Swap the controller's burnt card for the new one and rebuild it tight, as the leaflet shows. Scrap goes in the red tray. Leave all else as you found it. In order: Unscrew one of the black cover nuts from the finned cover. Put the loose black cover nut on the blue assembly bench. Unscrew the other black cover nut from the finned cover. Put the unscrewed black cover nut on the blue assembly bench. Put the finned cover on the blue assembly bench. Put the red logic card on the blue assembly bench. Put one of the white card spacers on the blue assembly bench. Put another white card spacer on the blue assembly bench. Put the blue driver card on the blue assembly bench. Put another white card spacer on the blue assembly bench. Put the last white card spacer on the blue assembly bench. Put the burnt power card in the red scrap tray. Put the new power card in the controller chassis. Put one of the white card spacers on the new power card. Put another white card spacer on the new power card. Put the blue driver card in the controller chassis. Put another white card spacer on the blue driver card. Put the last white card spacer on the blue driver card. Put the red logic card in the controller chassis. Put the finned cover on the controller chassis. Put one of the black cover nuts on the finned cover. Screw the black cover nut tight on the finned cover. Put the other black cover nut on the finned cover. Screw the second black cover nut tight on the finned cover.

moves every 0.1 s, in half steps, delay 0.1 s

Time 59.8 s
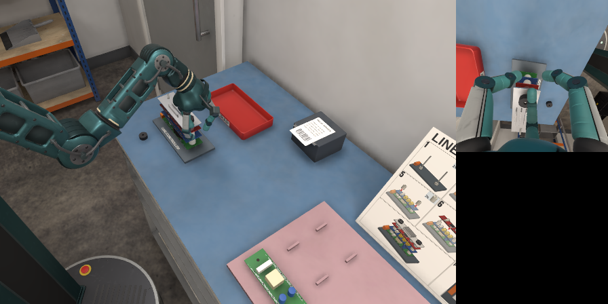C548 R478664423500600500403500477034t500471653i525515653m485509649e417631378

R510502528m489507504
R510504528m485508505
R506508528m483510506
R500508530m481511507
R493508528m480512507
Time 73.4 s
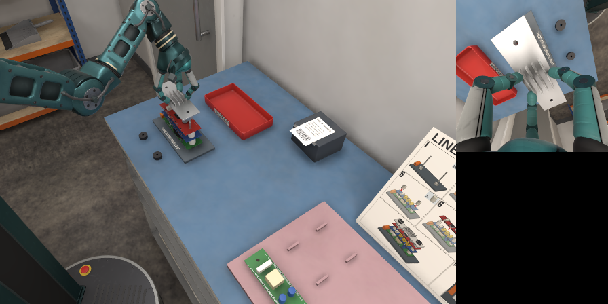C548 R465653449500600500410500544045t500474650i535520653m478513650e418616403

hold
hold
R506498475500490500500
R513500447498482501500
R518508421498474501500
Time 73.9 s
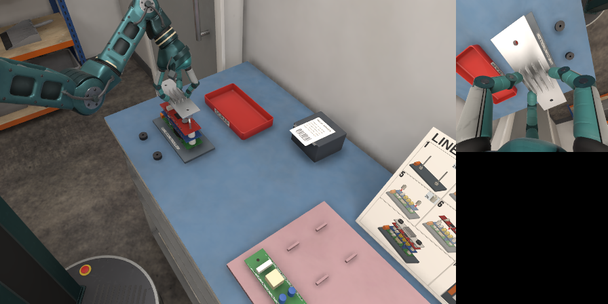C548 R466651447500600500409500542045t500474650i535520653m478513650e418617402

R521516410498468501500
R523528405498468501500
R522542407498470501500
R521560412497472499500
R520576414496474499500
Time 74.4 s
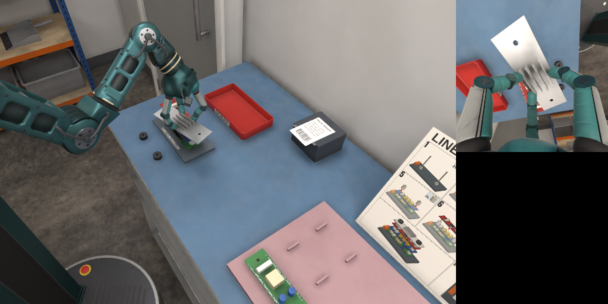C548 R471658424500600499401500516045t500474650i535520653m478513650e416630383

R519586412498476501500
R519588417498478501500
R513578447499484498500
R504566482499492498500
R500546500500496500500
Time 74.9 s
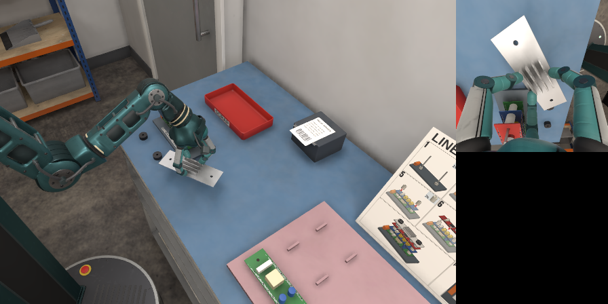C548 R476679403500600496400500495045t500474650i535520653m478513650e408638366

R499528503
R498512501
hold
hold
Rt500503499i480489494m506496498
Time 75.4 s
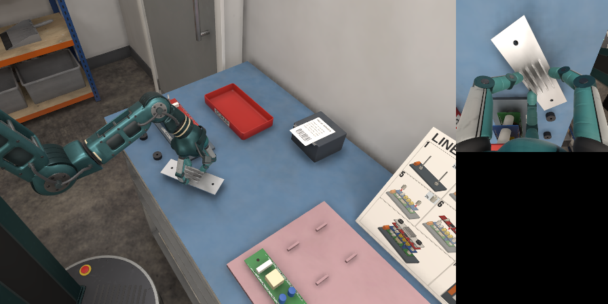C548 R476686403500600497400500493045t500474650i535520653m478513650e406638364

Rt500492501i491495497m496503501
Rt500480502i504502499m483510503
Rt500477502i508505499m479512502
Rt500482501i510506500m478513502
R500498500t500492500m482510501
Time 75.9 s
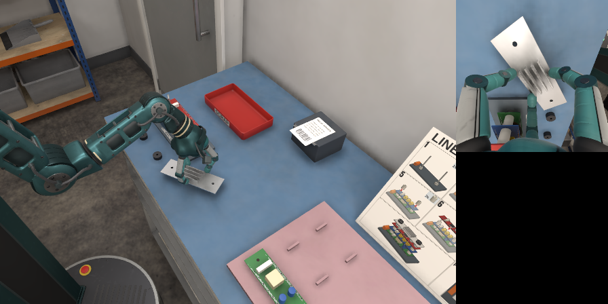C548 R476686403500600497400500493066t500457652i537522652m468519651e406638364

R500478500t500498500i503502500m488507500
R499456504i500500499m495503500
R491444527500490500500i499500500m503498500
R481442554500480500500m506496500
R473448578502474499500
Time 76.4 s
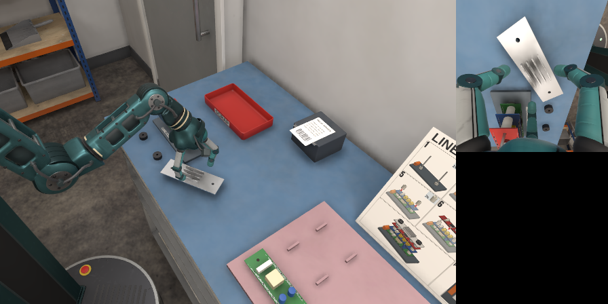C548 R475679405500600497400500490089t500449652i544525652m450529652e407638366

R469456592503468501500
R467458597503466503500
R466458595503466503500
R466458593503466501500
R467460591503468501500
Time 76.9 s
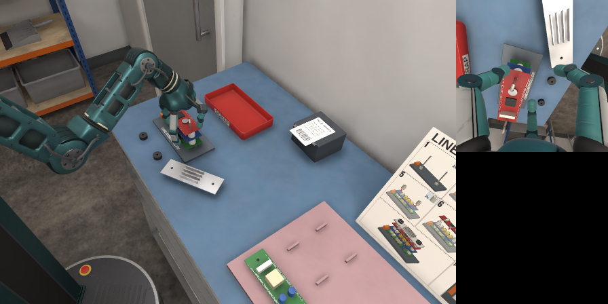C548 R467666429500600498407500463085t500450652i544525652m456526652e411634377

R476468568503476501500
R485480546503484501500
R492488524503492501500
R496492512502496499500
R498496505500498500500
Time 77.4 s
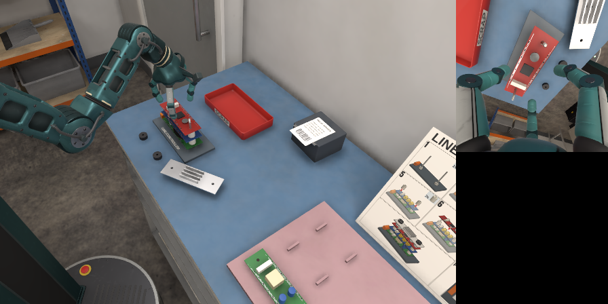C548 R461659445500600500416500445085t500450652i544525652m456526652e412629386

hold
hold
hold
hold
R502516499
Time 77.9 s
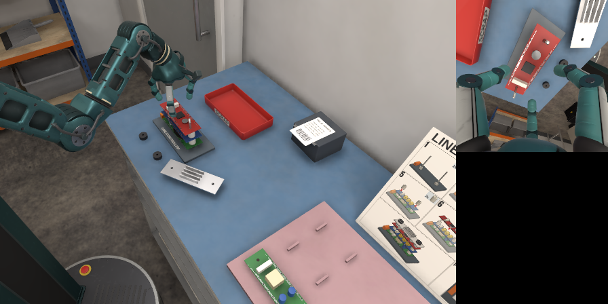C548 R461659446500600500417500444085t500450652i544525652m456526652e412629387

R502532499
R502544499
R500548500502500499500
R499540498
R499528498
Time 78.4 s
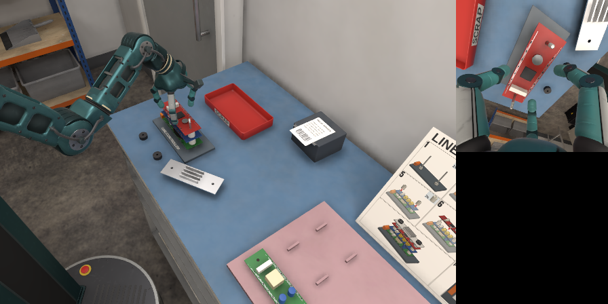C548 R461667446500600500417500444085t500450652i544525652m456526652e411630385

R500514500
hold
hold
R500500500t500503500i498499500m502499500
Rt500508500i493496500m507496500
Rt500512500i490494500m510494500
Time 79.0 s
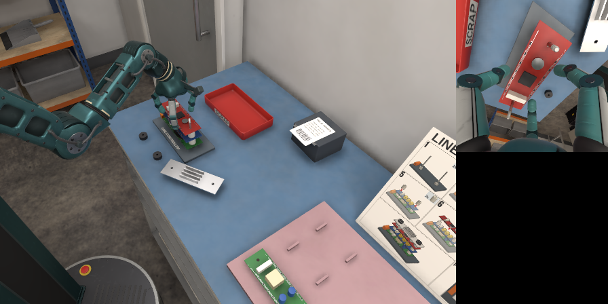C548 R461671446500600500417500444084t500450652i543525652m456525652e410631384

Rt500512500i490494500m510494500
Rt500501500i494496500
R500502500t500505499i493496499m507496499
R500504500t500508498i490494497m510494497
R500504500t500509498i489494497m511494497
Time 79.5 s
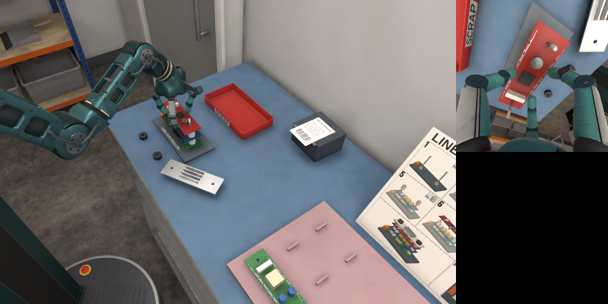C548 R461671446500600500417500444063t500460652i534520653m465520653e410631384

R497502499t500509498i489494497m511494497
R497502499t500510498i488493497m512493497
R497502497t500512497i488493496
R495502498t500513497i488493496m512493496
R495494498
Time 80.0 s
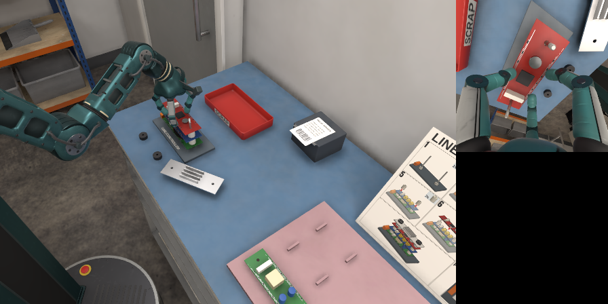C548 R460671445500600501417501444056t500460652i530517652m470517652e410632383

R497484499t500516496i487493496m512493496
R500462500
R500446500
R500446500
R500456500
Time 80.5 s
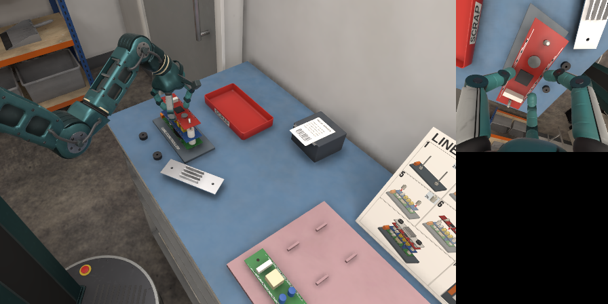C548 R460664445500600500417500444053t500459653i527516651m472516651e410631384

R500472500
hold
hold
hold
R481492490
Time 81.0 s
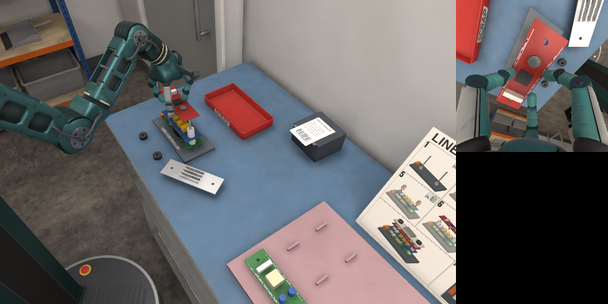C548 R460658445500600500417500444053t500459653i527516651m473516651e412630386

R460486476501500497500
R435502462502498495500
R420526454502498495500
R426560459503500497500
R442586468
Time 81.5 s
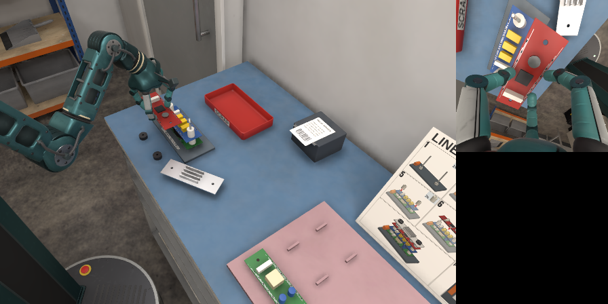C548 R445660437504600502417504444053t500459653i527516651m473516651e403636378

R452598473502500499500
R460598478
R476584485
R492566495501500497500
R498542501
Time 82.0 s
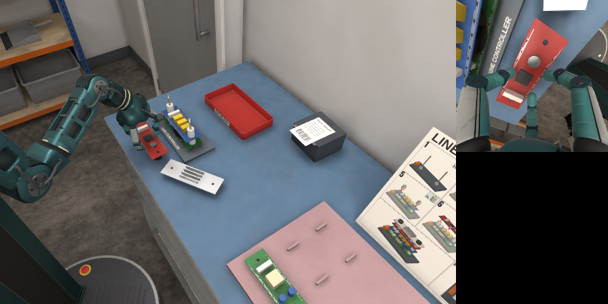C548 R435684431504600503417506444053t500459653i527516651m473516651e392641361

R500526500
hold
hold
R499502498
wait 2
R500502500
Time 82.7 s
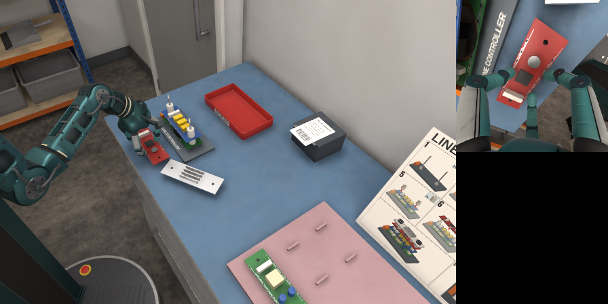C548 R435689431506600504417507444053t500459653i527516651m473516651e391641359

Rt500516496i491495497m509495497
Rt500508498i499500499m501500499
R500500500t500497499i511506501m489506501
Rt500491500i516509502m484509502
Rt500490500i518510502m482510502
Rt500493500i510506500m490506500
Ri503502500m497502500
hold
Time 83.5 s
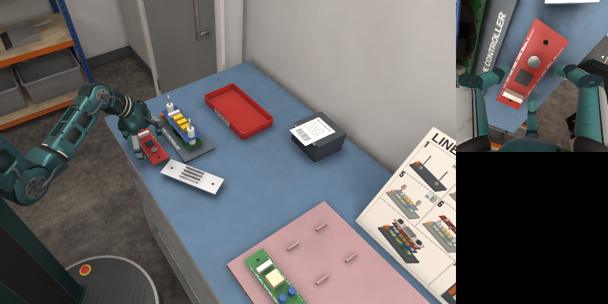C548 R435689431505600504417507444085t500449652i544525652m456526652e391641359

R500490500
R500470500
R505450507500502500500
R514440521499510503500
R524440538499520503500
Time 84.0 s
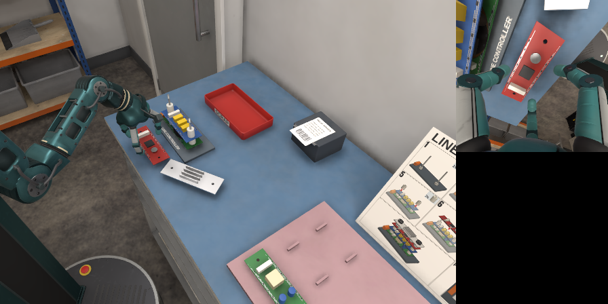C548 R436681432505600504417507445085t500449652i544525653m456525653e391641361

R533446556499528503500
R539454567498532505500
R542456570498534505500
R542454568497536503500
R541452566499536503500
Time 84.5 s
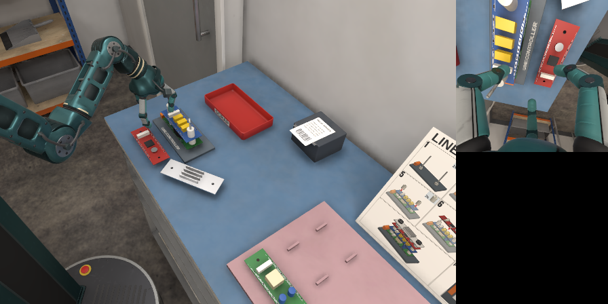C548 R445668448502600501405502470085t500449652i544525653m456525653e401634382

R537456561499532503500
R533464550499526503500
R524474536499518503500
R511486519500510500500
hold
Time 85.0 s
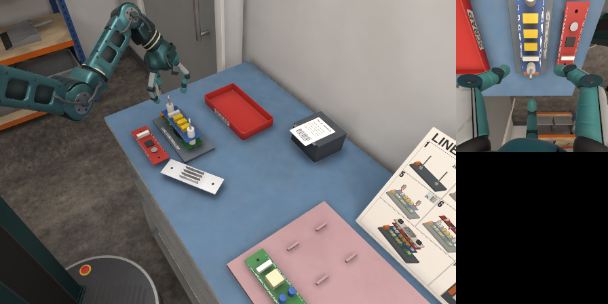C548 R454659461499600500400499494085t500449652i544525653m456525653e410620402

hold
R499500498
hold
hold
hold
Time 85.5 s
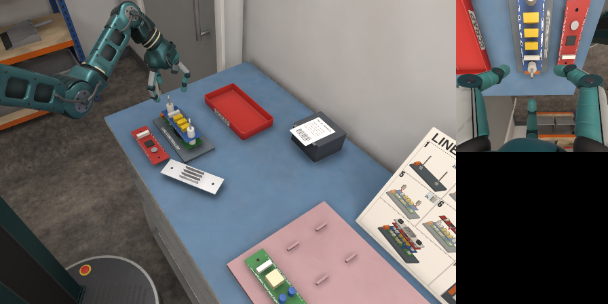C548 R454658461500600500400500495085t500449652i544525653m456525653e410619403

R500520500t500502500i499499500m501499500
R500540500t500507500i494496500m506496500
R499556498t500512500i490494500m510494500
R500560500t500512500i490494500m510494500
R500552500t500512500i489494500m511494500
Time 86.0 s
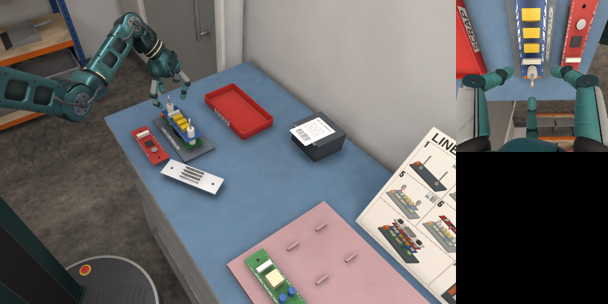C548 R454668461500600500400500495068t500458652i537521653m463521653e410620402

R500536500
R500518500t500504499i494497498m506497498
Rt500501500i498499500m502499500
Rt500501500i498499500m502499500
Rt500506499i493496498m507496498
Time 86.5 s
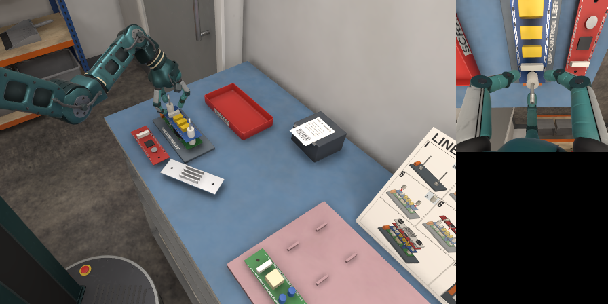C548 R454674462500600500400500495048t500467652i528516652m472516652e409621401

Rt500502500i498499500m502499500
Rt500501500i498499500m502499500
Rt500499501i501501501m499501501
R500502500t500506501i496497501m504497501
Rt500511501i491495501m509495501
Rt500512500i490494500m510494500
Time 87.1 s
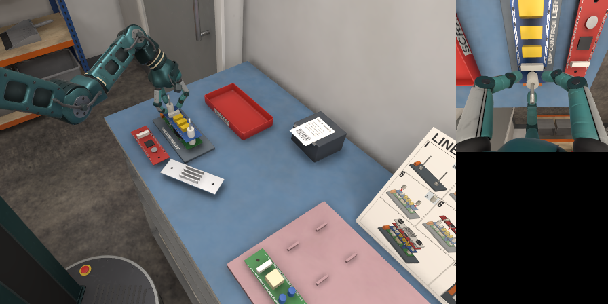C548 R454674462500600500400500495037t500473653i523513653m477513653e409621401

Rt500503499i497498499m503498499
Rt500507497i492495496m508495496
Rt500504500i496498500m504498500
R499496498t500503499i496498499m504498499
R499478498t500506497i492495496m508495496
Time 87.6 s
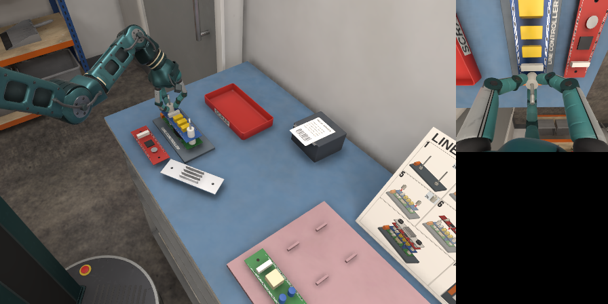C548 R454674462500600500400500495018t500483652i515509652m485509652e409621401

R500454500t500510495i487492492m513493492
R501432502m512493493
R500422500
R499420498m511494494
R496428501
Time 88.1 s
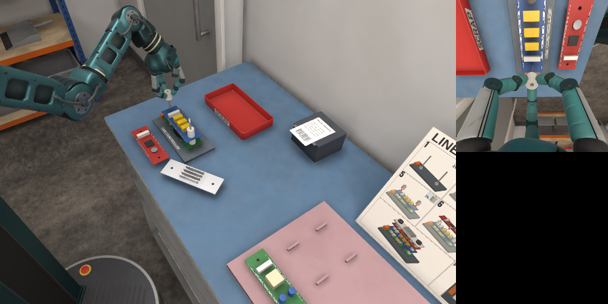C548 R454659462500600500400500495016t500483652i514508651m486508651e410620402

R462468518
R421518535
R415566535
R436596528
R450608520
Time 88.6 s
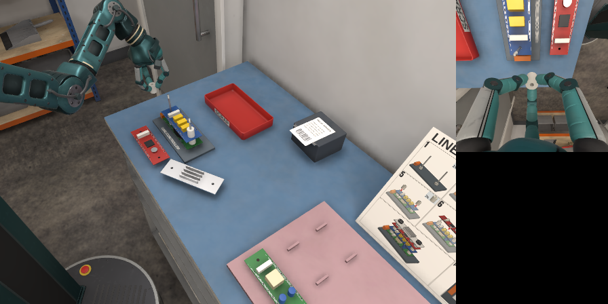C548 R440661468500600499400500495016t500483652i514508651m486508651e404618406

R456608518
R472594512
R489574506
R498550501
R499532498
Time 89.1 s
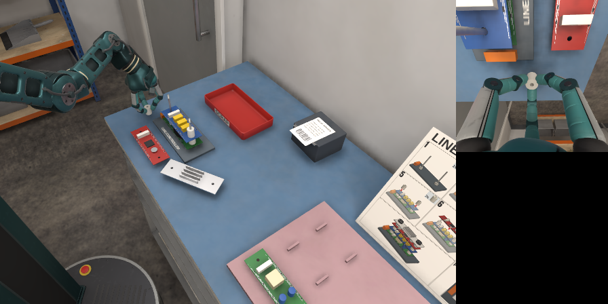C548 R432686471500600499400500495016t500483652i514508651m486508651e400619407

R502514499
R502504499
hold
hold
Rt500507497i491494495m509495496
R500500500t500503499i496498499m503498499
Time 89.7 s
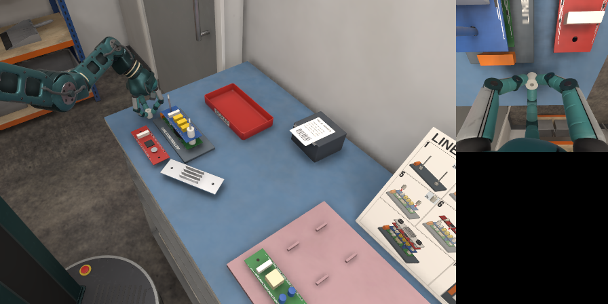C548 R432689471500600500400500495016t500483652i514508651m486508651e400618407

Rt500499500i501500500m499500500
Rt500499500
R500500500t500498500i501501500m499501500
R500496500t500498500i502501500m498501500
R500476500t500496500i504502500m496502500
R502452499
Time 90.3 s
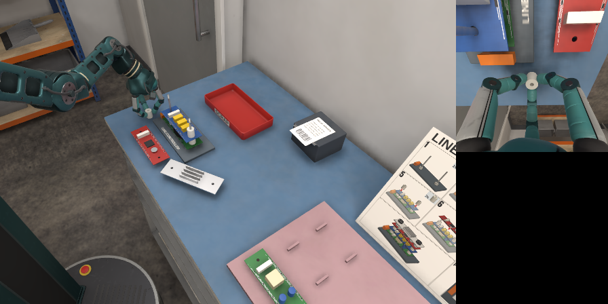C548 R432688471500600500400500495021t500481652i516509652m484509652e400618407

R504426494500508500500t500497500i503502500m497502500
R511410490500516500500t500498500m498501500
R522402479500522500500i502501500m498501500
R537406467500526500500
R553430451498524501500m499501501
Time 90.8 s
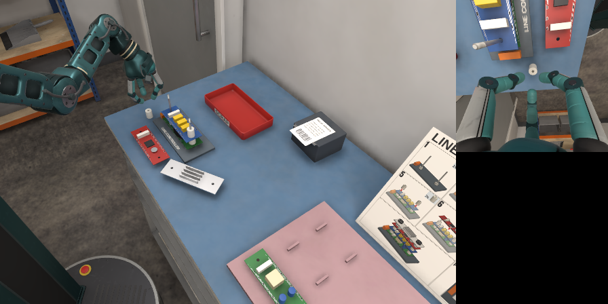C548 R434669469500600501400500505030t500476652i520512652m480511652e401619406

R566458440498522501500
R569480437498526501500
R566490440500532500500
R566496440500536500500
R571498436498536501500
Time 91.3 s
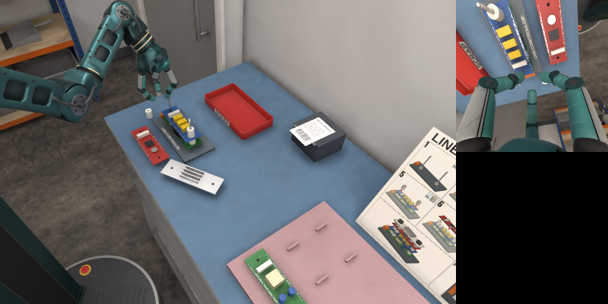C548 R450658454500600501404500529032t500476652i521512652m479512653e409621401

R577500430498536501500
R581504428500534500500
R567506440499526498500
R548504455497518499500
R523502477
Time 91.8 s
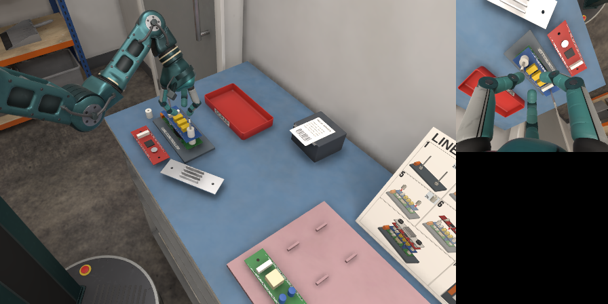C548 R470658436500600501418499557032t500476652i521512652m479512653e419621395

R506500494500504500500
hold
hold
hold
R502518499
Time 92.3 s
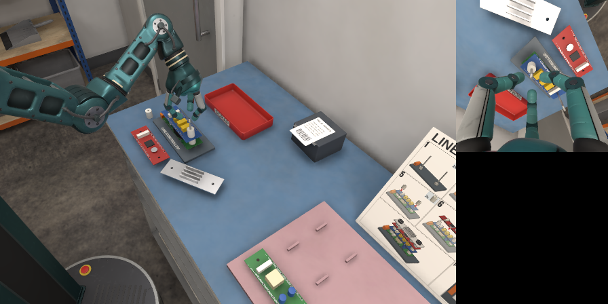C548 R473659433500600500420500560032t500476652i521512652m479512653e421621394

R502540499499498498500
R500556500
R498562501
R500552500
R500534500
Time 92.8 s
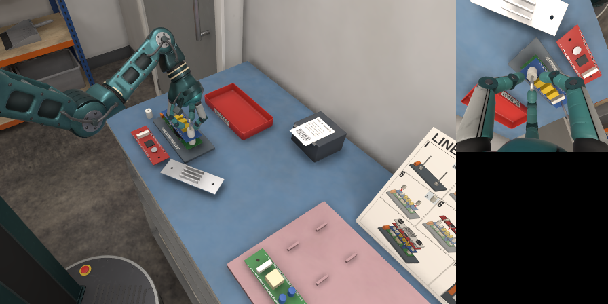C548 R473669433500600500420501560032t500476652i521512652m479512653e419623392

R500518500
hold
hold
hold
Rt500505501i496498501m505497500
R500502500t500509501i492495501
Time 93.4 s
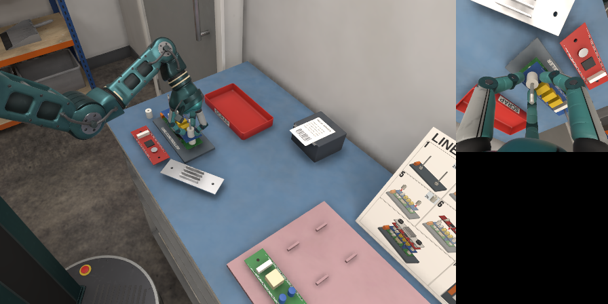C548 R473674433501600500420501560032t500476652i521512652m479512653e419624392

Rt500505500i495497500m505497500
Rt500505500i495497500m505497500
Rt500504498i496498498m504498498
R500496500t500507497i492496496m507496496
R500476500t500508496i491494495m508495495
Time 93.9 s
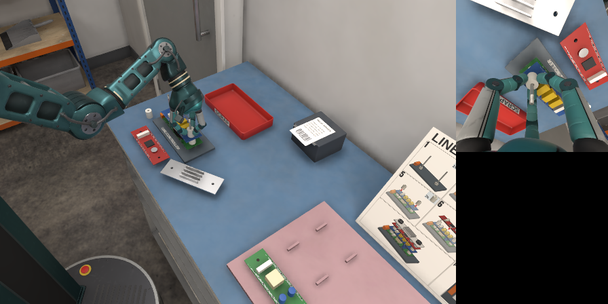C548 R473674433501600500420501560018t500483653i516509653m485509653e419624392

R500452500i490494494m509495495
R500432500
R500422500
R500420500t500508496
R504430494t500509495i489493494m510494494
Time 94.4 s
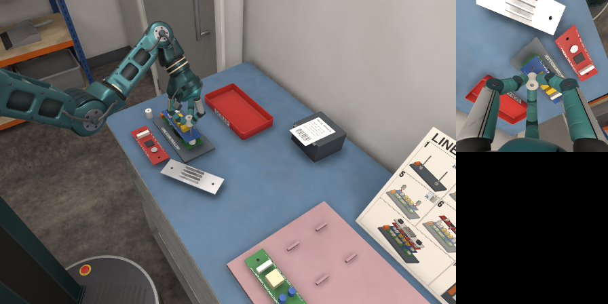C548 R473661433501600500420501560016t500484652i515508652m486508652e420622393

R530474472t500510495i488493494m511493494
R558524449t500511495i487492493
R556572450
R543598461
R532608471
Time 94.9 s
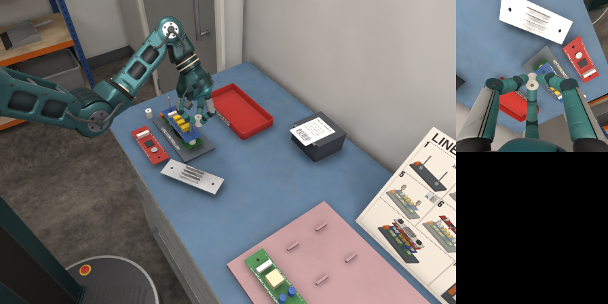C548 R482660425500600500420500560016t500484652i515508652m486508651e424622390

R525608476
R516592486
R505574496502500499500
R500548500
R500528500
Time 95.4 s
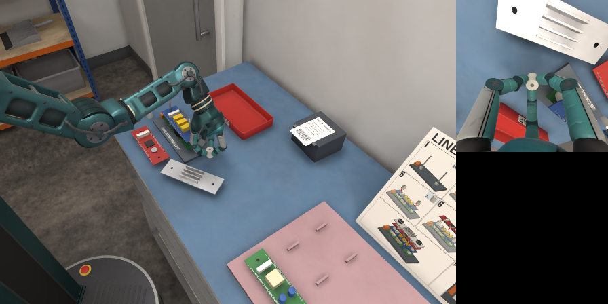C548 R488685420500600500420500560016t500484652i515508652m486508651e425624386

R500512500
hold
hold
Rt500508497i491494495m508495496
Rt500503499i497498499m503498499
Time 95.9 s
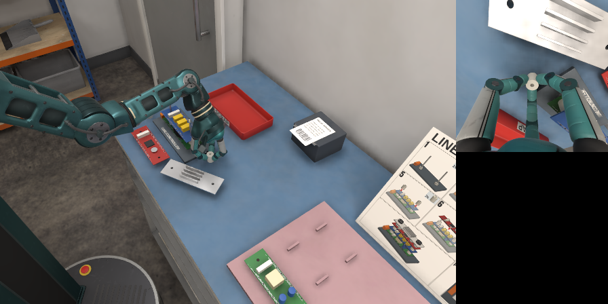C548 R488689420500600500420500560016t500484652i515508652m486508651e425623386

Rt500499500i501500500m499500500
Ri501501500m499501500
Rt500498500i501501500m499501500
R500494500t500498500i502501500m498501500
R500472500t500493500i505503500m495503500
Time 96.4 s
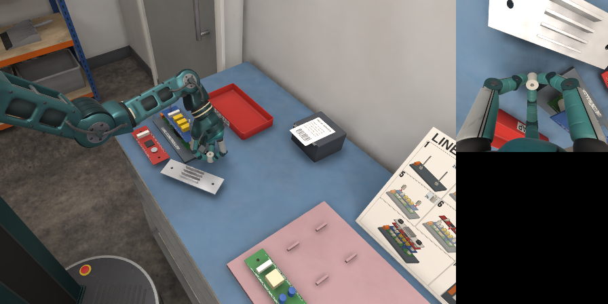C548 R487689420500600500420500560021t500482653i517510652m484509652e425624386

R498448501t500489500i509505500m490506500
R492434507500490500500t500484500i513508500m486508500
R484432514498478501500
R478434521498468501500
R473436525500462500500
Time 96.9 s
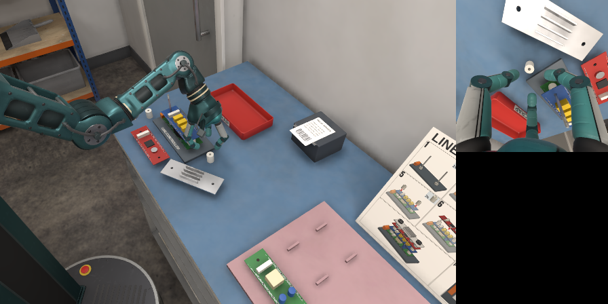C548 R485674422500600500414500551052t500465653i530517652m470517652e424625385

R473440527500462500500
R472444527501462502500
R470450530501462502500
R468460530500462500500
R468472530500462500500
